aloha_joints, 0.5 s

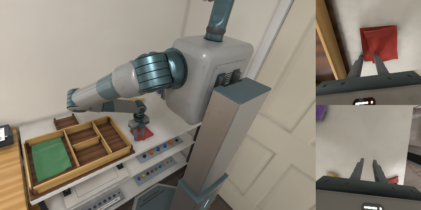R joints 57 43 -78 82 81 -81 -34, 571 -301 108, -22 13 -97, -91 33 25, 34. L joints 54 25 -111 110 44 -68 -81, 368 59 4, 0 -7 -100, -1 -100 7, 40. Torso joints 928. Base. Camera -319 550 855, 62 -56 -56, -60 -79 12
[0.947, 0.428, -1.937, 1.915, 0.763, -1.194, -1.411, 0.31, 0.987, 0.757, -1.355, 1.425, 1.422, -1.420, -0.598, 0.26, 0.928, 0.000, 0.000, 0.000]

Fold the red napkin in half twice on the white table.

[0.945, 0.441, -1.938, 1.915, 0.760, -1.177, -1.421, 0.25, 0.988, 0.756, -1.355, 1.424, 1.423, -1.421, -0.599, 0.26, 0.928, 0.000, 0.000, 0.000]
